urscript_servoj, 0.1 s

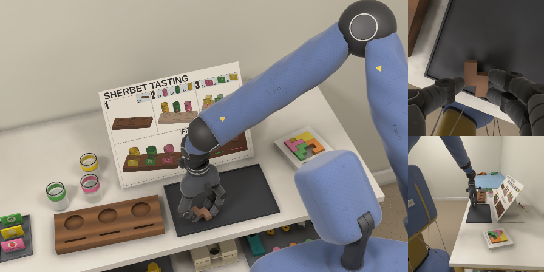R joints 136 -13 -111 112 -44 30 -86, 455 303 45, 0 0 -100, 58 -81 0, 31, tips 0 -27 176, 15 26 178, -15 26 178. Torso joints 455. Base. Camera -583 230 1389, 70 4 -71, 0 -100 -5
servoj([2.3746, -0.2306, -1.9288, 1.9480, -0.7635, 0.5287, -1.5079])
rq_move(203)
set_thumb([0.000, -0.027, 0.176])
set_index([0.015, 0.026, 0.178])
set_middle([-0.015, 0.026, 0.178])
set_torso([0.455])
set_base([0.000, 0.000, 0.0000])

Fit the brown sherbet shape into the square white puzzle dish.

servoj([2.3835, -0.2235, -1.9219, 1.9470, -0.7682, 0.5428, -1.5105])
rq_move(228)
set_thumb([0.000, -0.020, 0.174])
set_index([0.015, 0.021, 0.176])
set_middle([-0.015, 0.019, 0.176])
set_base([0.000, 0.000, -0.0001])
